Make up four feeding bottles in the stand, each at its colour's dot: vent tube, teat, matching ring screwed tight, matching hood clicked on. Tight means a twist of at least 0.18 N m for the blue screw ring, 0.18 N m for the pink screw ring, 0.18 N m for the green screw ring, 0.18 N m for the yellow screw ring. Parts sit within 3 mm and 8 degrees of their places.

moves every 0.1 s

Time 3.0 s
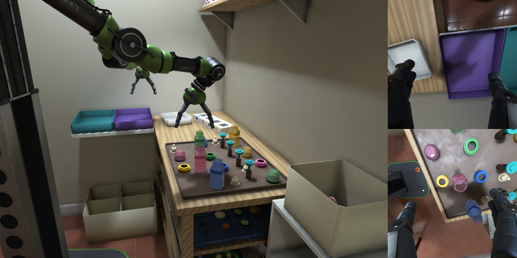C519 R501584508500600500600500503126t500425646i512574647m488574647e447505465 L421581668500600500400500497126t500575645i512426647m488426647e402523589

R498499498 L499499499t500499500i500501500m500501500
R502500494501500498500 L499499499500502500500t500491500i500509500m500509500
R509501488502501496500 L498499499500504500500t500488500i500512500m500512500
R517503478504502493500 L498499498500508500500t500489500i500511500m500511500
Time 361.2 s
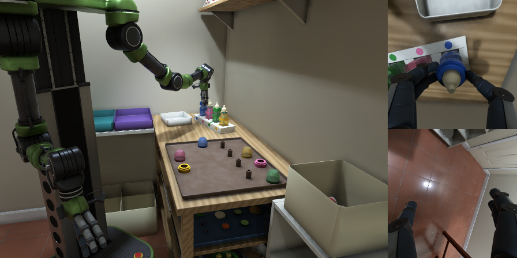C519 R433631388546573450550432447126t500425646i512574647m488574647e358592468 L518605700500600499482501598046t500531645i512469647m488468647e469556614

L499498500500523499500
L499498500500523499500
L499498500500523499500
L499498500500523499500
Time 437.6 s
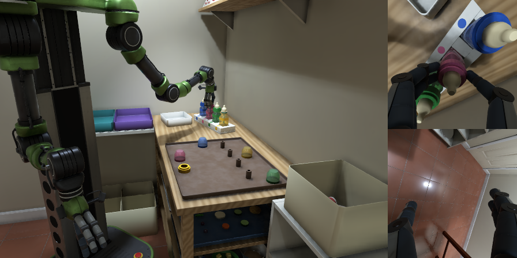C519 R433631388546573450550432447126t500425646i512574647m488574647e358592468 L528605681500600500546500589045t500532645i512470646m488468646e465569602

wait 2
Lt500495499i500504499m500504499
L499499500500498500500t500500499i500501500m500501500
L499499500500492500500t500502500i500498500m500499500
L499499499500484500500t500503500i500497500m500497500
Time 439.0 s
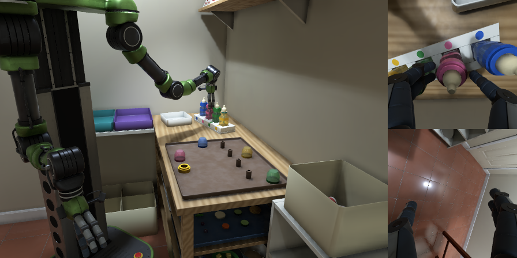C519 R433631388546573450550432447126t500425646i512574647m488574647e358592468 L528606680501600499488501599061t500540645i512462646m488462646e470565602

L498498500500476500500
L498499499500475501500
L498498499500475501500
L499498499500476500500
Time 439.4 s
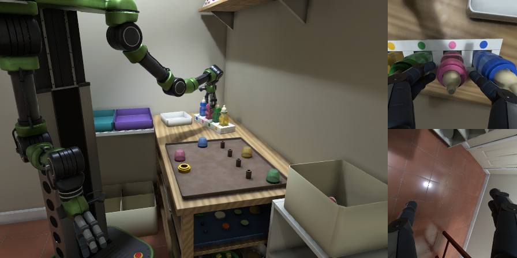C519 R433631388546573450550432447126t500425646i512574647m488574647e358592468 L528606680500600499460501592061t500540645i512462646m488462646e474561604

L499498500500476500500
L499498500500476500500
L499498500500475500500
L499499499500475501500
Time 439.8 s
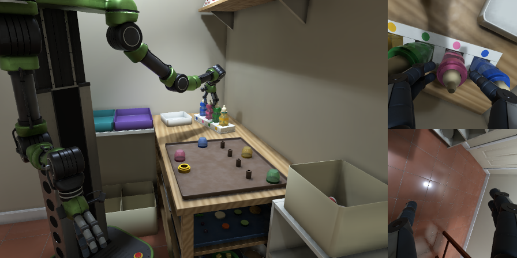C519 R433631388546573450550432447126t500425646i512574647m488574647e358592468 L528605680501600500436501577061t500540645i512462646m488462646e477556606

L499499499500475501500
L498499499500476500500
L498498500500476500500
L498498501500476500500
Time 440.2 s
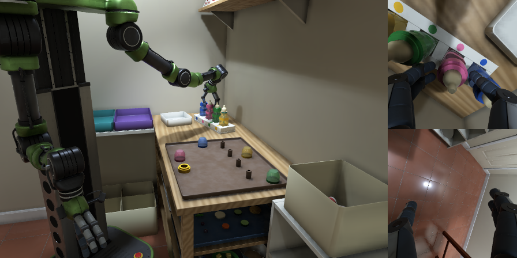C519 R433631388546573450550432447126t500425646i512574647m488574647e358592468 L528605680500600500417500556061t500540645i512462646m488462646e480550610

L499498500500475500500
L499499500500477500500
L498498499500483500500
hold
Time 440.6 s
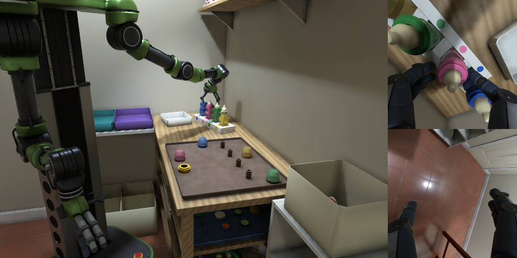C519 R433631388546573450550432447126t500425646i512574647m488574647e358592468 L528605680500600500406500534061t500540645i512462646m488462646e484541614

L498498499
hold
hold
hold
Lt500495500i500505500m500505500
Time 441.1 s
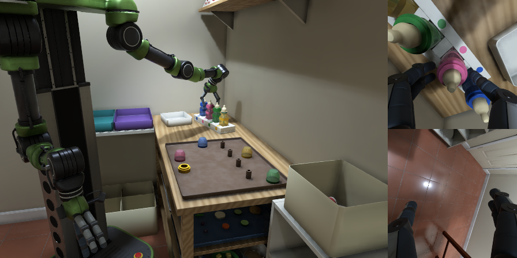C519 R433631388546573450550432447126t500425646i512574647m488574647e358592468 L528605680500600500406500533060t500540645i512462646m488462646e484540614

L499499500500501500500
hold
L498499500500502500500t500495500i500505500m500505500
L498499499500508500500t500495500i500505500m500505500
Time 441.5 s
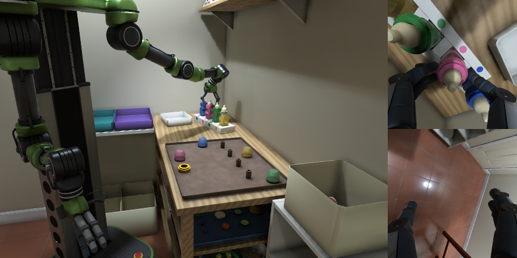C519 R433631388546573450550432447126t500425646i512574647m488574647e358592468 L528605681500600500406500534049t500534645i512467646m488468646e484540614

L498499499500516500500m500505500
L498499499500522500500t500501500i500499500m500501500
L498499500500524500500t500497500i500502500m500502500
L498499500500524500500t500493499i500505499m500505499
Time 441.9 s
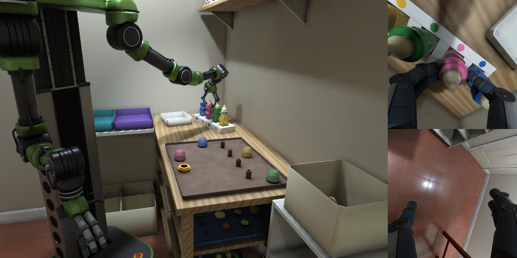C519 R433631388546573450550432446126t500425646i512574647m488574647e358592468 L528605681500600499417500556048t500533645i512467647m488469647e482547611

L498499500500524500500t500489498i500508499m500507499
L498499499500525500500
L498499500501525500500t500490498i500509499m500508499
L499499500501525499500
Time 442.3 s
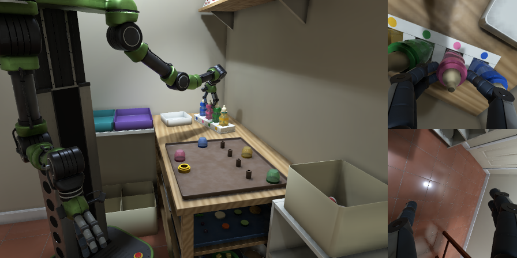C519 R433631388546573450550432447126t500425646i512574647m488574647e358592468 L528605681500600500436500577046t500532645i512468647m488469647e478554607

L499499500500524499500
L498500500500524500500m500508498
L498499500500524500500
L499499499500525500500
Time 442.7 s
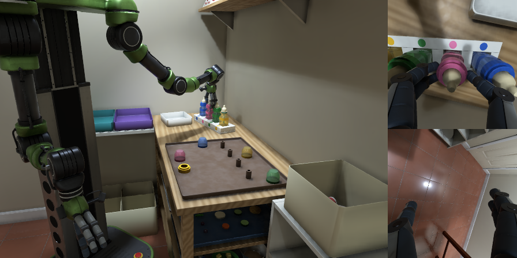C519 R433631388546573450550432447126t500425646i512574647m488574647e358592468 L528605681500600499460501592046t500532645i512468647m488469646e475559605

L499499499500525499500
L499499500501525499500
L498499500501525499500
L498499500500524500500
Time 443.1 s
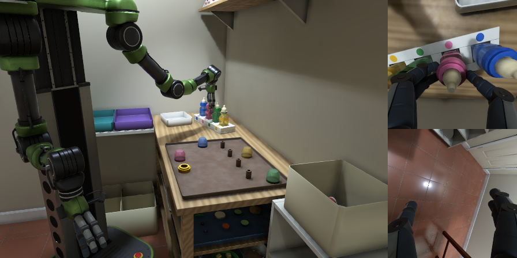C519 R433631388546573450550432447126t500425646i512574647m488574647e358592468 L528605681500600500484500599046t500532645i512469647m488469646e471564603

L499499500500524500500
L499500500500524500500
L499500500500525499500
L499500500500525499500
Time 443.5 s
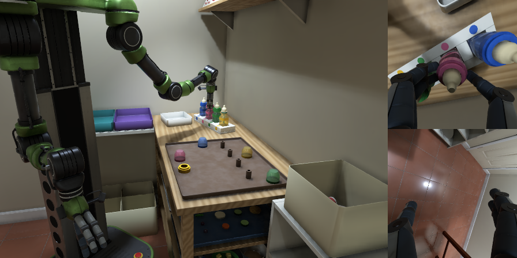C519 R433631388546573450550432447126t500425646i512574647m488574647e358592468 L529606681500600499516501599046t500532645i512469647m488469646e469566602

L499500500500525499500
L499500500500524500500
L499500500500523500500
L499499500500517499500
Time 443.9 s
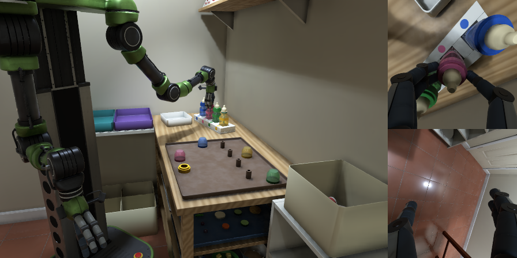C519 R433631388546573450550432446126t500425646i512574647m488574647e358592468 L529606681499600499542501591046t500532645i512469647m488469646e466568602

hold
hold
hold
hold
Lt500493499i500507499m500506499
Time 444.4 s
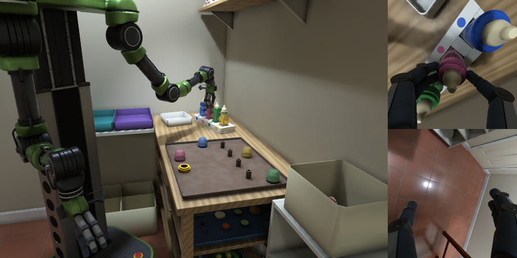C519 R433631388546573450550432447126t500425646i512574647m488574647e358592468 L529606681500600499547500588046t500532645i512469647m488469646e465568602

L498499500500498500500t500498500i500502500m500502500
L498499500500491500500t500501500i500499500m500499500
L498499499500484500500t500502500i500498500m500498500
L499500499500479500500t500503500i500496500m500497500
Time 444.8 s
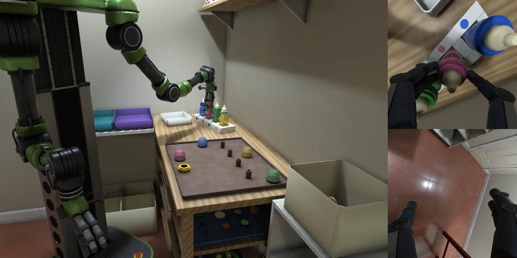C519 R433631388546573450550432447126t500425646i512574647m488574647e358592468 L528605681500600499540501592049t500534645i512467647m488468647e466568602

L499499499501476500500t500504500i500495500m500496500
L499499500501475500500t500506500i500494500m500494500
L498498500501475500500i500496500
L498498500500475500500t500503500
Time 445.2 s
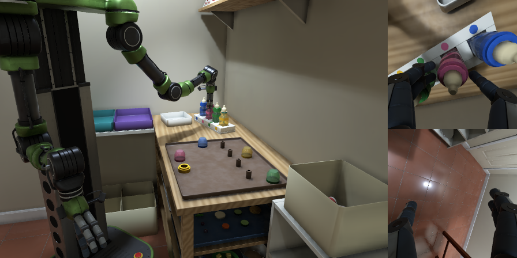C519 R433631388546573450550432447126t500425646i512574647m488574647e358592468 L528606681500600500509500600060t500539645i512462647m488462647e468567601

L498498500500476500500
L498499499500476500500
L499499499500475501500
L498498499500475501500
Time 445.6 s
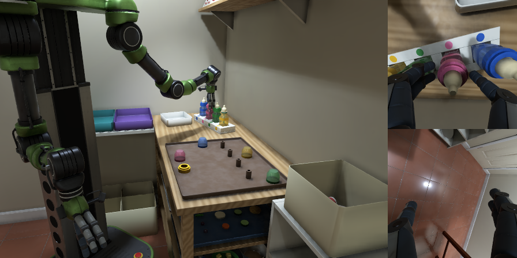C519 R433631388546573450550432447126t500425646i512574647m488574647e358592468 L528606681500600500481500598061t500540645i512461647m488462647e471564602

L498498500500475500500
L498498500500476500500
L498498500500476500500
L498499499500476500500
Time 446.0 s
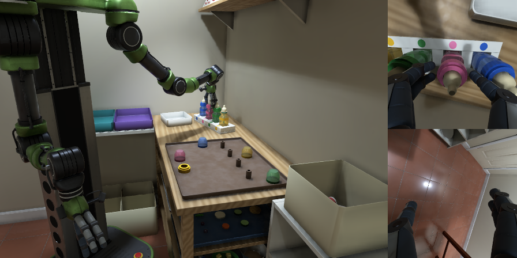C519 R433631388546573450550432447126t500425646i512574647m488574647e358592468 L528605681500600500454500589061t500540645i512461647m488462647e474560604

L498499500500475500500
L498499500500475500500
L498498500500475501500
L499499499500476501500
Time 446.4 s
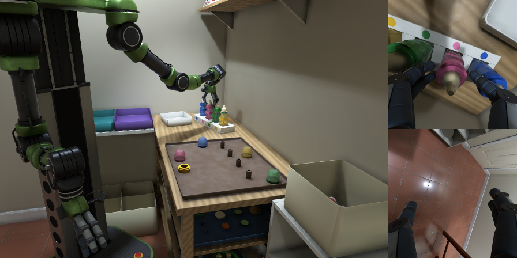C519 R433631388546573450550432447126t500425646i512574647m488574647e358592468 L528606681500600500431500572061t500540645i512461647m488462647e478555607

L499499499500476500500
L498499500500476500500
L498499500500475500500
L498498500500475500500
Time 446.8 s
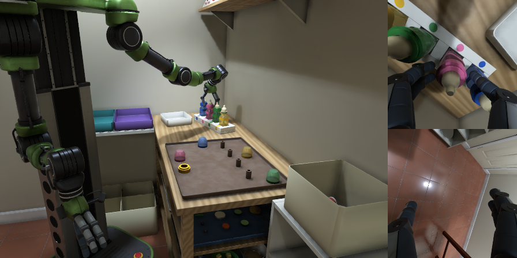C519 R433631388546573450550432447126t500425646i512574647m488574647e358592468 L528606681500600500413500549061t500540645i512461647m488462647e481548611

L498498499500476500500
L498498499500483500500
hold
hold
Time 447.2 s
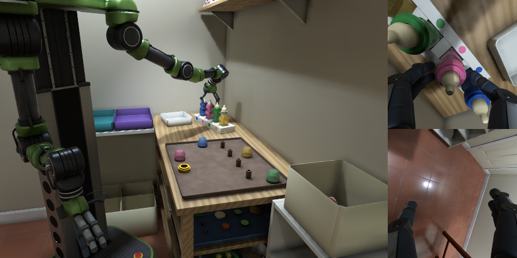C519 R433631388546573450550432447126t500425646i512574647m488574647e358592468 L528606681500600500406500533061t500540645i512461647m488462647e484541614

hold
hold
Lt500496500i500504500m500504500
L499499500t500495500i500505500m500505500
L499499500500501500500t500495500m500505500
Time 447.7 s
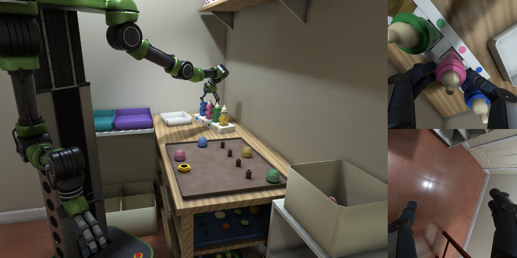C519 R433631388546573450550432447126t500425646i512574647m488574647e358592468 L528606681500600500405500533055t500536645i512465647m488465647e484540614

L499499500500502500500t500495500i500505500m500505500
L499499499500509500500t500495500i500505500m500505500
L498499499500516500500t500495500i500506500m500505500
L498499500500522500500t500500501i500502500m500501500
